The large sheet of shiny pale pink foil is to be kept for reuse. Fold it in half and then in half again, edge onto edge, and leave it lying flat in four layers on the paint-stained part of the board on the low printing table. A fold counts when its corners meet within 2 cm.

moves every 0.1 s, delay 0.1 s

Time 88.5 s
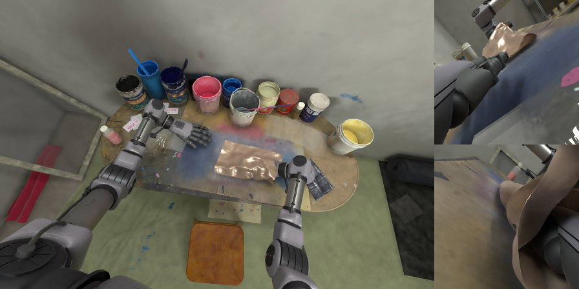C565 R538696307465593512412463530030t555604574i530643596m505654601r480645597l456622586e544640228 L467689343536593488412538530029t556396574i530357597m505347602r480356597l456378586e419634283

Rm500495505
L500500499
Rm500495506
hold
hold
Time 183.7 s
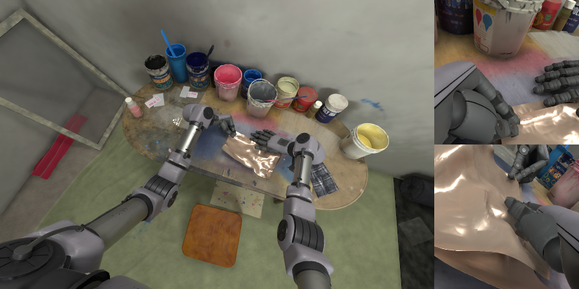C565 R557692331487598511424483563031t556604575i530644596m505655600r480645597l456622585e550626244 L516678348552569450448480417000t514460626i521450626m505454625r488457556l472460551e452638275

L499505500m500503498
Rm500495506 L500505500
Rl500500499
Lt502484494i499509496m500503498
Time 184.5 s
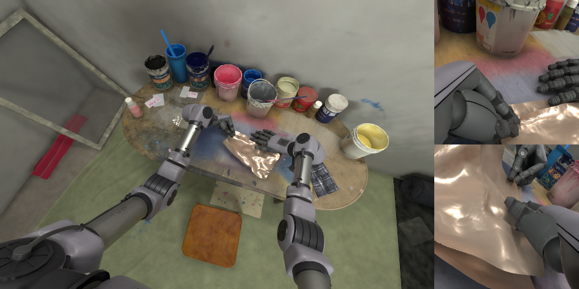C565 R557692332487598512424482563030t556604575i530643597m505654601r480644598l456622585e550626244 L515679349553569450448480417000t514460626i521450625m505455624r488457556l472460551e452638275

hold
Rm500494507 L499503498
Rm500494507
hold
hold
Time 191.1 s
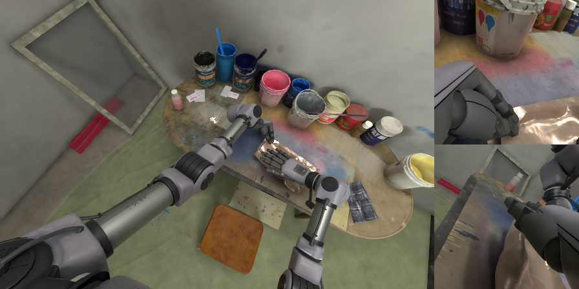C565 R560681301474594523430466563029t556604575i530643597m505653602r480644598l456622586e551647209 L559677339543569441434479428000t514459626i521449626m505453625r488457556l472460551e481615284

R497509496
hold
hold
hold
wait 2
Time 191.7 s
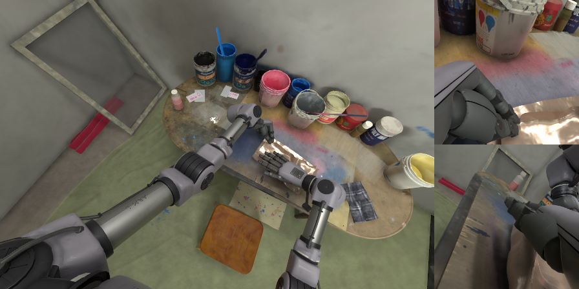C565 R559684300474594523430466563029t556604575i530643597m505653602r480644598l456622586e550648207 L559677339543569441434479428000t514460626i521449626m505454625r488457556l472460551e481615284

R501500500
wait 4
L500502500
L500505500
L500506500
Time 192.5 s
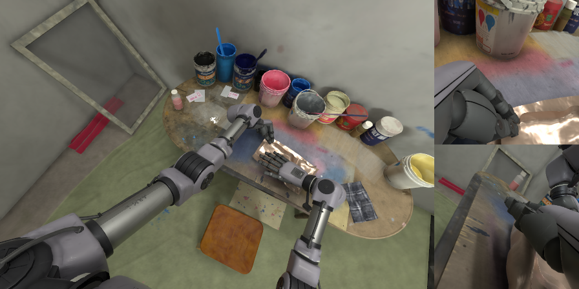C565 R559684300475594523430466563029t556604575i530643597m505653602r480644598l456622586e550648207 L559678339543569441434479428000t514460626i521449626m505454625r488457556l472460551e481615285

L499505500
R498505501501500501500 L500503500
R497511501 Lt502484495i499510497m500504498
R496513500501500502500 Lt502481494i499511496m500505497
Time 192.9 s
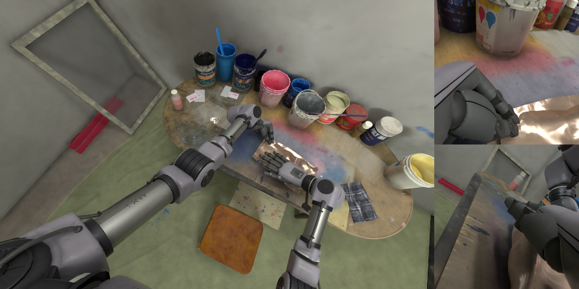C565 R559686300474594523431465563029t556604575i530643597m505653602r480644598l456622586e550648207 L559679340543569441434480428000t514460626i521449626m505454625r488457556l472460551e482613286

R496513501502500502500 Lt503479493i499512496
R497514500 Lt503477491i499512495m500506496
R497513500501500501500 Lt503476490i499514494m500507495
R497513501501500501500 Lt503474489m500508495
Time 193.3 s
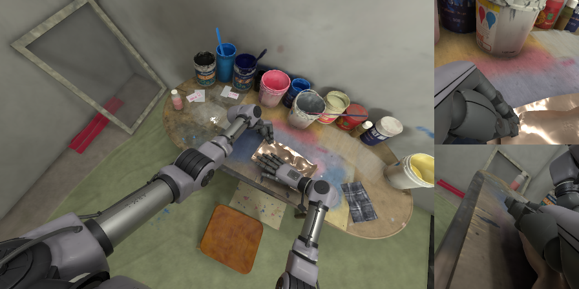C565 R558691301472593525431462562030t556604575i530643597m505654602r480644598l456622586e550648207 L559679340543569442434480428000t514460626i521450625m505454624r488457556l472460551e482613286

R497514500501500501500
R497514500501500501500
R497514499501500501500m500498502
R497510499m500496504 Lt504474490
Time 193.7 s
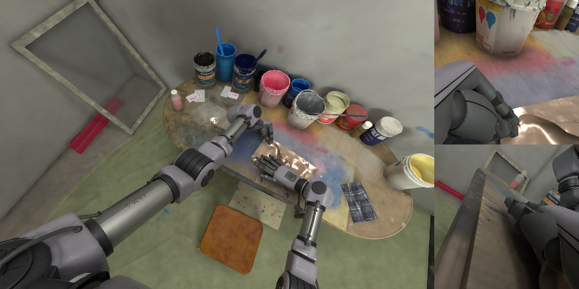C565 R557696301470591527433459561031t556604575i530643597m505656599r480644598l456622586e550648207 L559679340543569442434480428000t514460626i521451625m505455624r488457556l472460551e482613286

hold
Rm500496504l500500499
Rm500496504
Rm500496504r500500501
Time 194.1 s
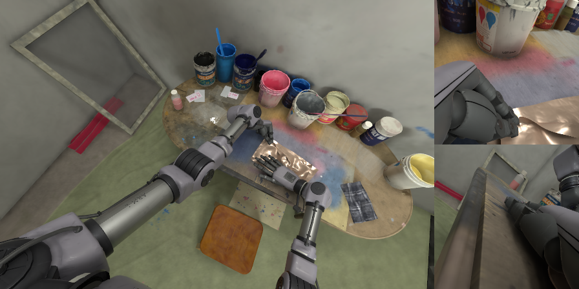C565 R556697302469591528433458561030t556604575i530643597m505654600r480645597l456622585e550648207 L559679340543569442434480428000t514460626i521451625m505455624r488457556l472460551e482613286

Rm500496505
Rl500500501
hold
Rm500496505r500499501
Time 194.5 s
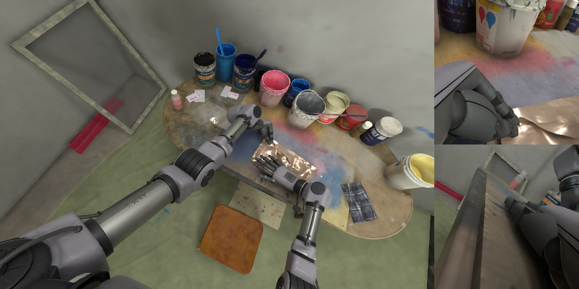C565 R556697302469591528433458561030t556604575i530644597m505654601r480646597l456623584e550648207 L559679340543569442434480428000t514460626i521451625m505455624r488457556l472460551e482613286

R499500498l500500499
R500486498498499498500i500499500r500499500
R502470496497499497500m500496505
R511460489496500496500m500499502l500501499
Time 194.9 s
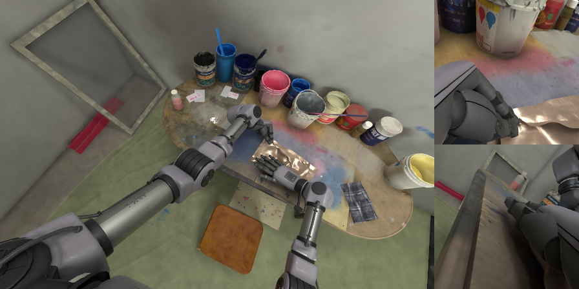C565 R557693301470592527432460561028t556604575i530643597m505651605r480644598l456621587e550648207 L559679340543569442434480428000t514460626i521451625m505454624r488457556l472460551e482613286

R521462479495500495500i500501500m500502498
R529468472495500495500m500503496l500502498
R534472468494499494500l500502498
R535479466494499495500m500503496
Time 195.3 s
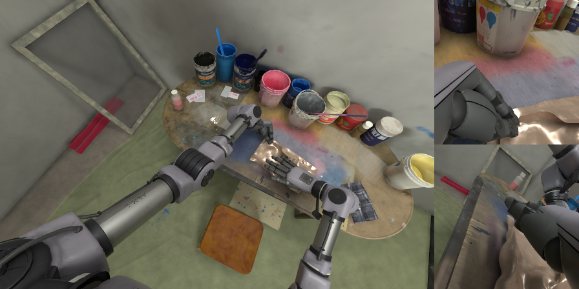C565 R566678292477595521430469564028t556604575i530644597m505651605r480644597l456622585e555648201 L559679340543569442434480428000t514460626i521451625m505455624r488457556l472460551e482613286

R537483465495500495500m500503496
R539490463496500496500l500501499
R539497463496500496500i500500499
R539500463496500497500
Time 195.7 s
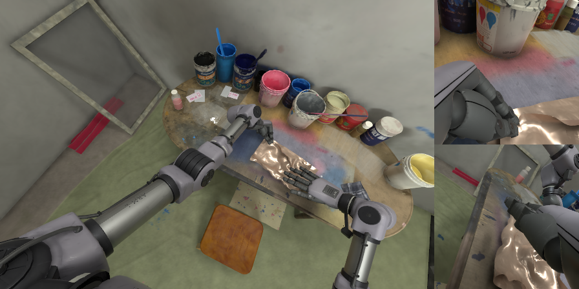C565 R582672277484598515427479565028t556604575i530643597m505651606r480644597l455623584e571644188 L559679340543569442434480428000t514460626i521451625m505454624r488457556l472460551e482613286

R538501464497500497500i500500499
R532501469497500497500
R524500476
R513500487499500499500i500500501
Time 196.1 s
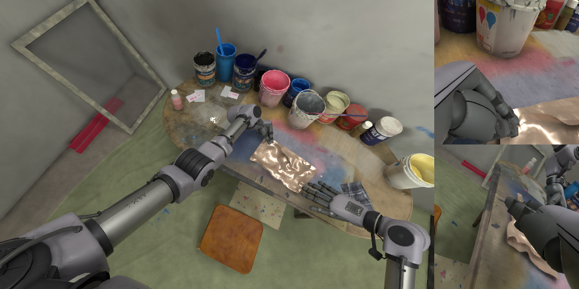C565 R597672263489599510427485566028t556604575i530643596m505651606r480644597l455624584e586634173 L559679340543569442434480428000t514460626i521451625m505454624r488457556l472460551e482613286

hold
hold
hold
hold
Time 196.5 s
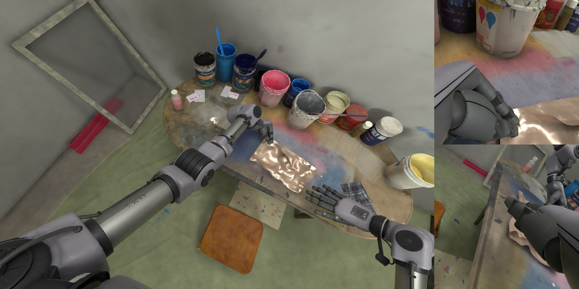C565 R599672261489599510427486566028t556604575i530643597m505651606r480644597l455624584e589631170 L559679340543569442434480428000t514460626i521451625m505454624r488457556l472460551e482613286

hold
hold
R499501499
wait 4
R509499510500501500500
R518497522500502500500
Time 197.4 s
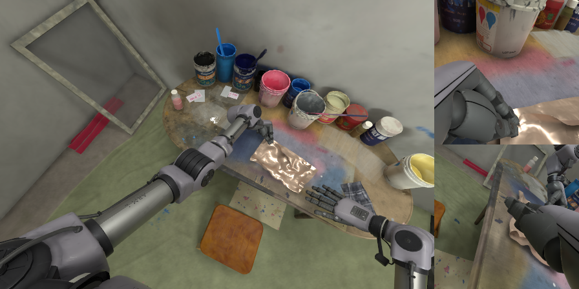C565 R599673261490599510427486566028t556604575i530643597m505651606r480644597l455624584e589631169 L559679340543569442434480428000t514460626i521451625m505454624r488457556l472460551e482613286

R525495532500503500500
R528496535500503500500
R527503536500503500500
R525510536500503499500
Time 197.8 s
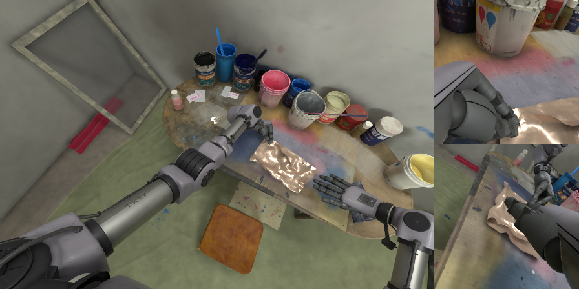C565 R609671272489599510429485569028t556604575i530643597m505651606r480644597l455624584e589633186 L559679340543569442434480428000t514460626i521451625m505455624r488457556l472460551e482613286

R522520535500503499500
R517527531500503499500
R511534523
R506536514
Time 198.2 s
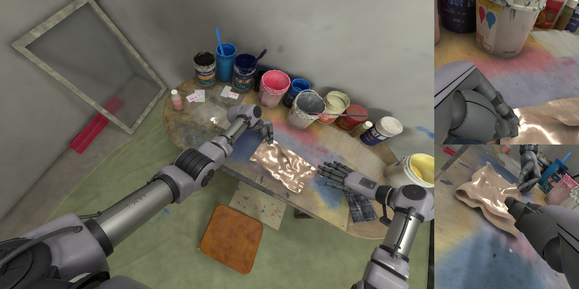C565 R618679287489599510432485572028t556604575i530643597m505651606r480644597l455624584e588630208 L559679340543569442434480428000t514460626i521451625m505455624r488457556l472460551e482613286

R501531506
R500523502
R500513500
hold
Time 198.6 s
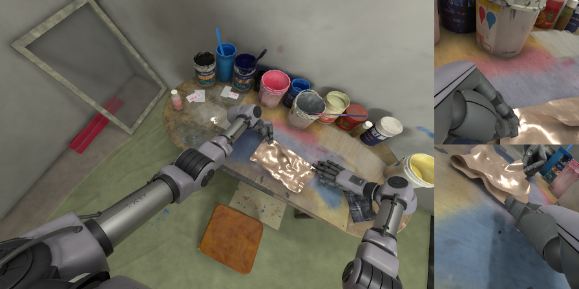C565 R620691291489599511432485572029t556604575i530643597m505653602r480644597l455624584e586626218 L559679340543569442434480428000t514460626i521451625m505454624r488457556l472460551e482613286

R499504498 L498499499
Ri500499500m500500499 L498496499
Rm500499500 L496495501t503477491i499511495m500507496
Rm500500499 L494497505t502483494i499508497m500504498
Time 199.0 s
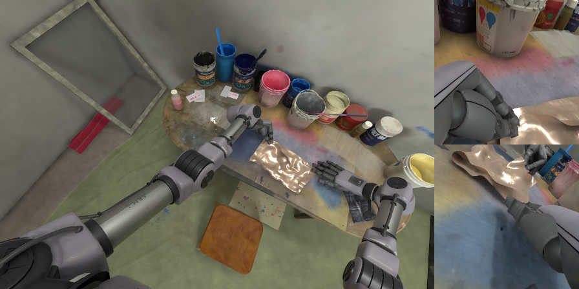C565 R620692291489599512432484572030t556604575i530644597m505655601r480644597l455624584e587626218 L558678340543569442434479428000t514460626i521451625m505454624r488457556l472460551e481614285

Rm500499500 L492499507t502485495i499507497m500503498
Ri500499501m500499500 L492499507
Rm500498500 L492501505
Rm500499499 L494502505
